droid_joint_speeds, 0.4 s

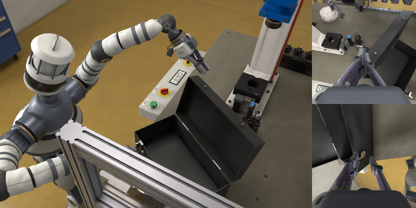R joints 142 38 63 113 -57 -33 95, 413 4 139, 24 68 -70, -46 -55 -70, 30. L joints 163 -10 -56 56 52 -72 -28, 540 356 383, 66 12 -74, 17 -99 0, 0. Torso joints 418. Camera 826 -498 1138, -34 58 -74, 86 50 0

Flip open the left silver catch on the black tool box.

[0.04, -0.23, -0.10, 0.00, -0.07, 0.20, 0.21, 0.75, -0.08, 0.05, 0.04, 0.13, 0.05, 0.18, -0.14, 1.00, 0.000]
